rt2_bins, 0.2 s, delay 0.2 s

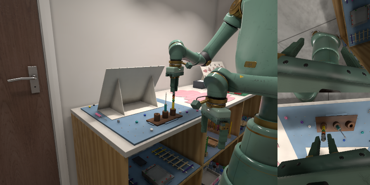R 387 -208 963, 1 -1 -100, 72 70 0, 22. L 334 99 848, 0 0 -100, 0 -100 0, 110. Base. Camera 657 617 1142, -9 -97 -23, -100 10 0

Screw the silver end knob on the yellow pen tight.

0 128 128 128 128 128 128 211 128 128 128 128 128 128 0 128 128 128
